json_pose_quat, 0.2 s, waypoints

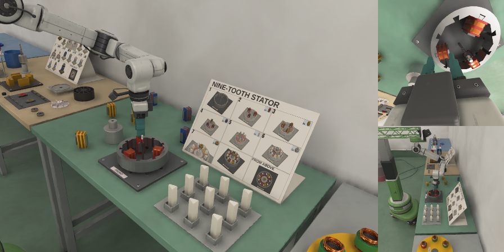R 568 -379 106, 0 0 -100, -58 -82 0, 39. Base. Camera -59 -1098 616, 70 55 -46, 64 -77 5
{"arm": {"position": [0.568, -0.379, 0.106], "rotation": [0.001, -0.953, 0.303, 0.000], "gripper": 0.039}, "base": [0.000, 0.000, 0.000]}

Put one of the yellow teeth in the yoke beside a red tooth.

{"arm": {"position": [0.596, -0.342, 0.125], "rotation": [0.001, -0.907, 0.421, -0.001]}}
